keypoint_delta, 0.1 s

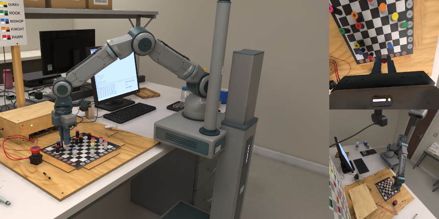R -375 542 1123, -1 100 -1, 75 0 -66, 15. Base. Camera 622, 2 33 95, 100 -6 0

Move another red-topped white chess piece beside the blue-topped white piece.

R500516500511500490489500510 B500500500
